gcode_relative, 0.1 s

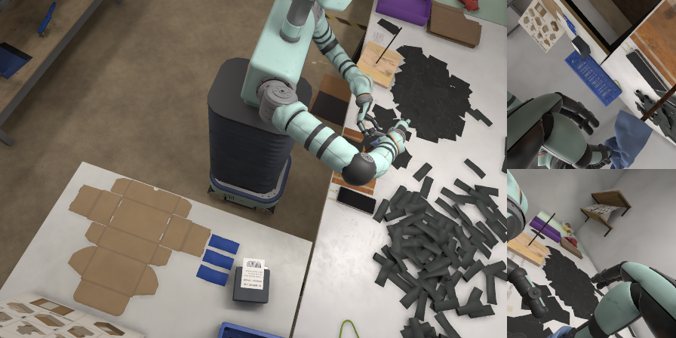R 515 -17 980, 9 43 -90, 48 77 41, 81, tips 14 -7 104, 18 88 105, 3 89 106. L 450 -35 958, 85 -51 -14, 52 85 3, 27, tips 13 -20 105, 18 -60 105, 3 -58 105. Base. Camera 89 -830 1992, -4 42 -91, 95 29 10

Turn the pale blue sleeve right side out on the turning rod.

T1 M100 (thumb) 0.3 -1.8 -0.2
T2 G91 G1 X0.0 Y0.0 Z0.0 A0.0 B0.0 C0.0 S38.8
